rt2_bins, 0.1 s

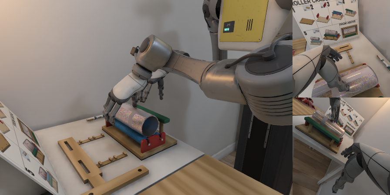R 369 -239 81, 9 3 -100, 93 34 10, 104, tips 9 -10 133, 25 112 135, 7 113 135, -11 113 131. L 555 -4 123, -5 -48 -87, -88 -39 27, 89, tips 10 2 134, 25 -104 135, 7 -104 135, -11 -105 131. Base. Camera 635 615 351, -25 -93 -28, -97 26 1

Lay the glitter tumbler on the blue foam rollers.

0 128 128 128 128 128 128 0 128 128 128 128 128 128 128 128 128 128 128 128 126 127 130 128 128 128 53 128 122 129 127 132 128 128 131 128 128 128 128 128 128 128
